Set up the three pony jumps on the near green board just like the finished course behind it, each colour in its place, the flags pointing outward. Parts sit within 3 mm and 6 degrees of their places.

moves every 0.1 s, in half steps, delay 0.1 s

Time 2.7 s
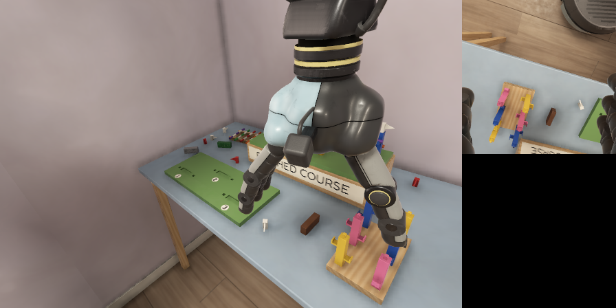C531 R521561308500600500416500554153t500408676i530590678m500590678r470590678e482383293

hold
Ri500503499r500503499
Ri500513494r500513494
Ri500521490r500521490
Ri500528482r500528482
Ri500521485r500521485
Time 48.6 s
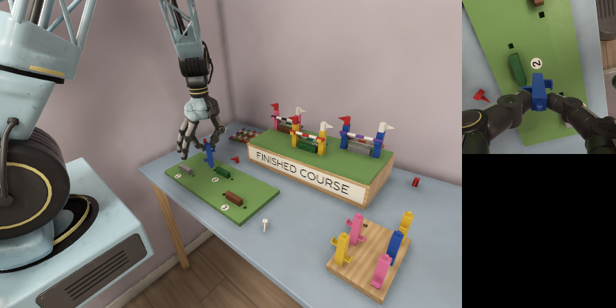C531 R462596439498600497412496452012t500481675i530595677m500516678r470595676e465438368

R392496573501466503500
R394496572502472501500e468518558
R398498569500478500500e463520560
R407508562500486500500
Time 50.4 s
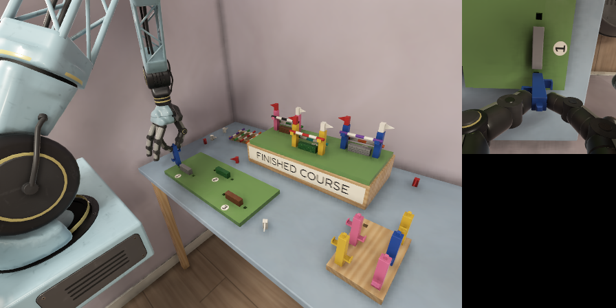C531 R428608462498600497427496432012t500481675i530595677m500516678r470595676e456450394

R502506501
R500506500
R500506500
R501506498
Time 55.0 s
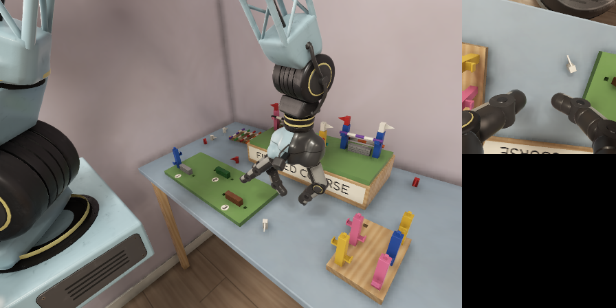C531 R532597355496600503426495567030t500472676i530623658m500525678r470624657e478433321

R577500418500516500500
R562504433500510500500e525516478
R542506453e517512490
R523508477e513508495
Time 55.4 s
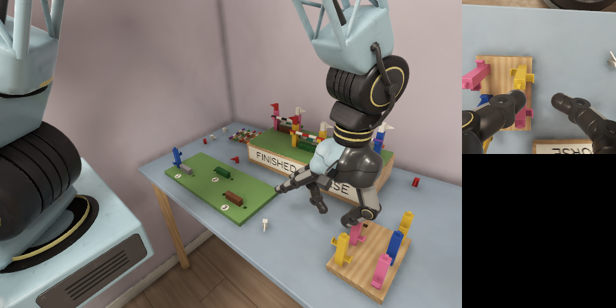C531 R547598338496600504433494574030t500472676i530623658m500525678r470624657e484436315

R511506490e508504497
Re502500501
R500500500
hold
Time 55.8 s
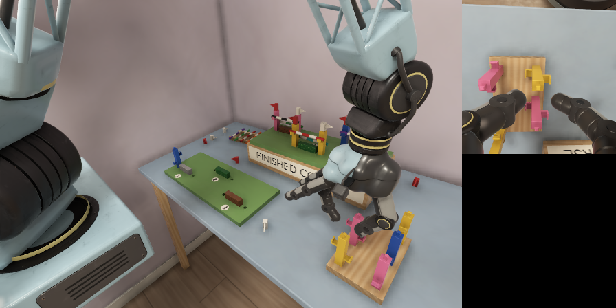C531 R550599336496600503433495574030t500472676i530623658m500525678r470624657e485437315

hold
R498512499
R496524498499498497500
R498536499
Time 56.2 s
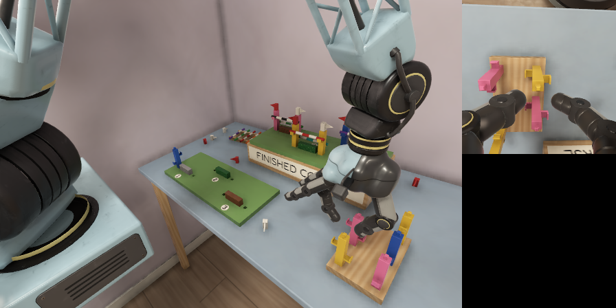C531 R549600336497600503433496574030t500472676i530623658m500525678r470625657e487438315

R497540501
R500538500
R500532500t500501500i500501499m500499500
R500522500500498500500t500505500m500495500
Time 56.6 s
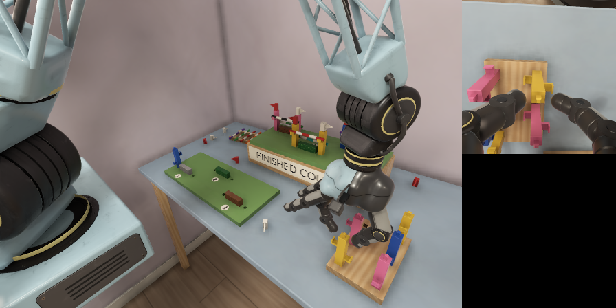C531 R549609336497600503433496574030t500472676i530623658m500525678r470625657e492442316

R500512500t500508500m500492500
R500506500500500500500t500502500m500498500
Rt500509497i500499500m500487495r500496503
Rt500501500i500502498m500499500r500500499
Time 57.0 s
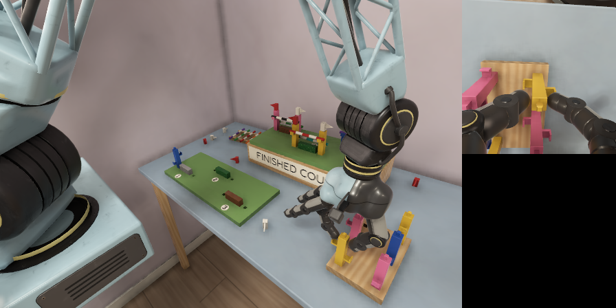C531 R549611336497600503432496573020t500477676i530622659m500520678r470624657e494443316

R501498498t500504501m500497501r500501499
Rt500504499i500504496m500494499r500501500
Rt500513495i500499500m500480491r500497503
R499498502t500519491i500495504m500470484r500493506
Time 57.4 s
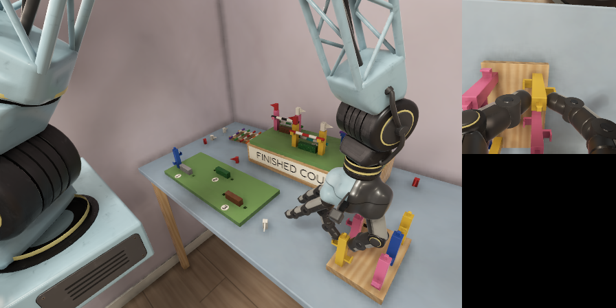C531 R549611336497600503432496573015t500480676i530620661m500517678r470624657e493443316

R499486502t500517492i500494505m500473486r500493506
R499470502t500519492i500495504m500471486r500492506
R492456509t500520492i500496503m500469485r500492506
R481450522500502500500t500520491r500492506
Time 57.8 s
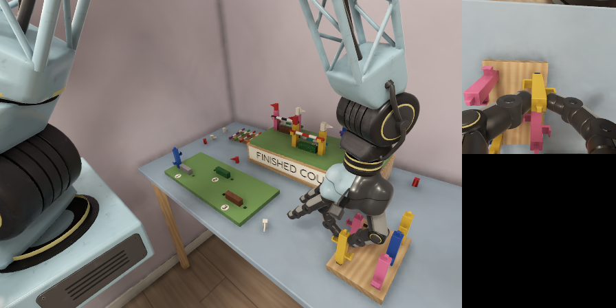C531 R549607336497600503432496573012t500481675i530612668m500516677r470616664e489440316

R464462552500508500500i500497502m500469484r500492505
R446478579499514502500r500492505
R432490595499526502500t500519492m500470485r500492505
R427494597500536500500i500499500r500492504
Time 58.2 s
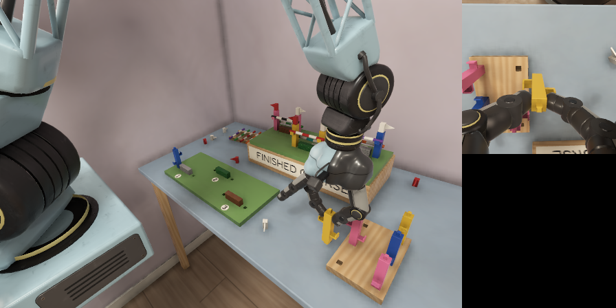C531 R540600349498600503438496579012t500481675i530608670m500516677r470606671e480434324

R430494594500540500500
R434496591502542501500i500498501r500496502
R437496588502542501500i500494503r500495502
R439496585501540503500
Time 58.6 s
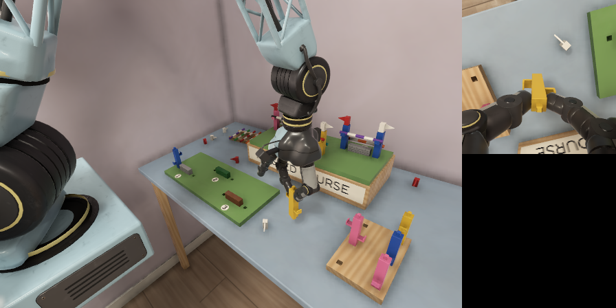C531 R525599369499600504466496594012t500481675i530607671m500516677r470599674e472431338

R440496583501538503500
R442496582502538501500i500495503m500471485
R443496580500538500500i500495503
R443496580500538500500
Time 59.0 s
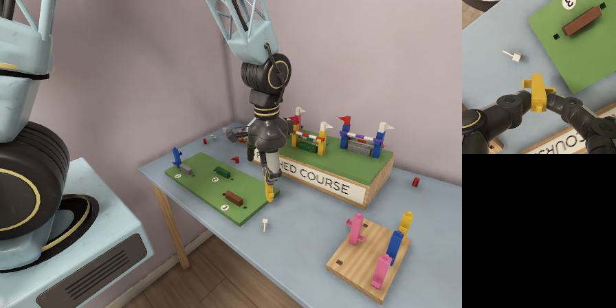C531 R512598387500600504495496600012t500481675i530600674m500516677r470595676e464430349

R446496579502538501500
R445496576502536501500e475500533
R445496576502536501500e475502533
R447496577502536501500e467504540
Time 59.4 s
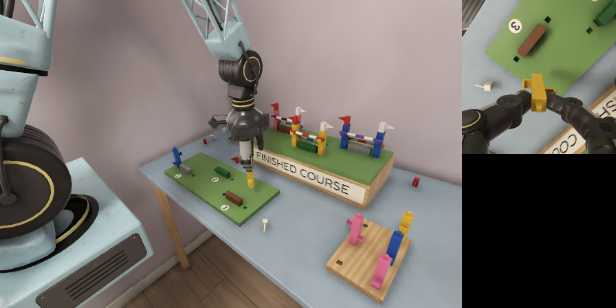C531 R500597404501600504523496597012t500481675i530597676m500516677r470595676e457430358

R446494579500536500500e461504544
R445494576500536500500
R443496575502536501500
R442496577502538501500
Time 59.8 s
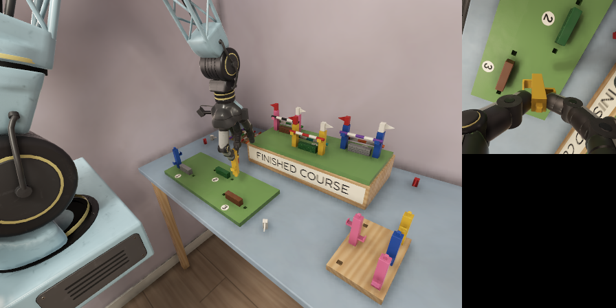C531 R488596421502600504549496587012t500481675i530597676m500516677r470595676e448431368

R439496585500536500500
R436496592500532500500
R437504588502522501500
R446516579502514501500
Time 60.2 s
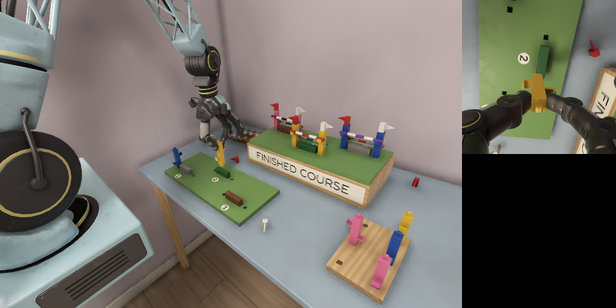C531 R475596439503600503569496572012t500481675i530597676m500516677r470595676e438434378

R464534552
R482550525
R495548507
R500532500
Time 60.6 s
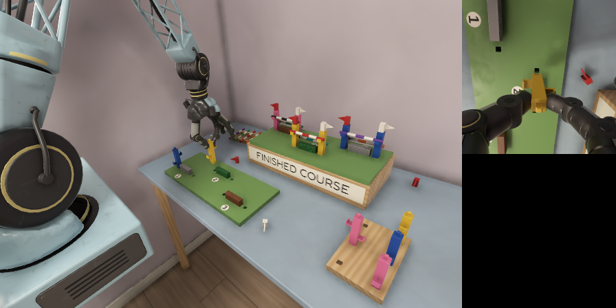C531 R468604449503600503572496569012t500481675i530597676m500516677r470595676e437440388

R500514500
hold
hold
R501500498500502500500
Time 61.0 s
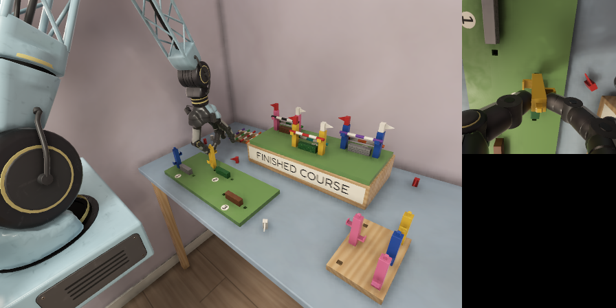C531 R468607449502600504572496569012t500481675i530597676m500516677r470595676e438441389

hold
hold
R500502500501500498500
R501506498
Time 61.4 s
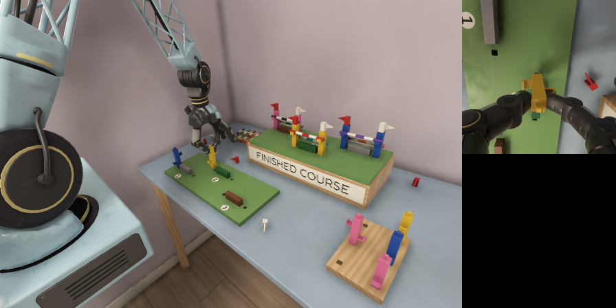C531 R468607449503600504573496568012t500481675i530597676m500516677r470595676e438441390

R501508498501500498500
R501508498
R500506500
R500506500
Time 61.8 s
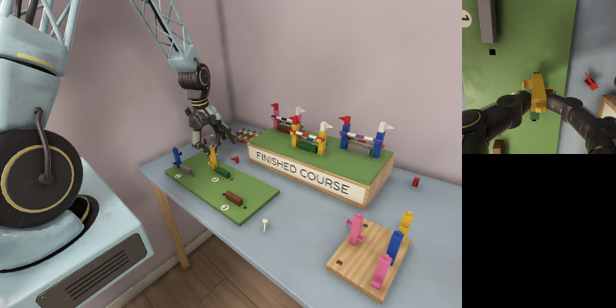C531 R468609449504600504573494568012t500481675i530597676m500516677r470595676e438442391

R500506500
R498506499
R498506499
R500506500
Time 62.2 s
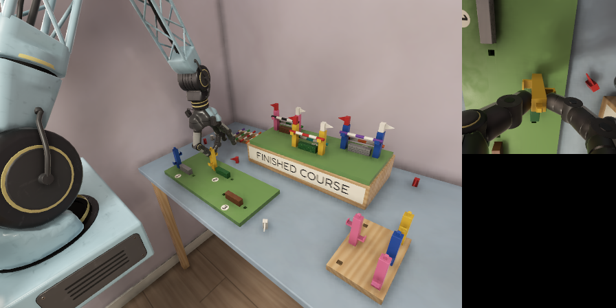C531 R468610449504600504573494568012t500481675i530597676m500516677r470595676e438443392

R500508500
R500508500
R501506498
hold
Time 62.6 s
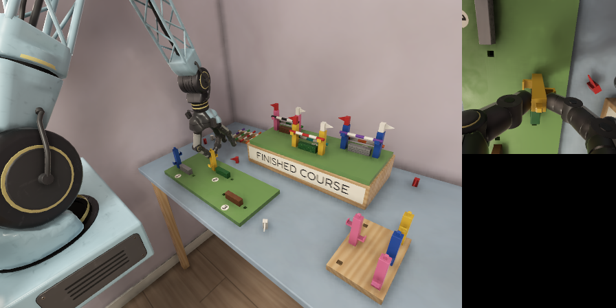C531 R468612449504600504573495568012t500481675i530597676m500516677r470595676e438444393

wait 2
R500500500t500512495m500480491
Rt500503499m500495498
R500502500t500499500m500501500
R500500500
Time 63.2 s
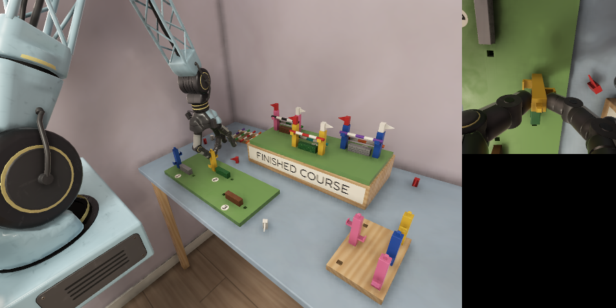C531 R468612449504600504573494568014t500480675i530597676m500518677r470595676e438444393

R500498500t500499500
R500492500t500499500m500500499
R500482500t500496500m500503500
R502470496t500493500i500511493m500506500r500512494
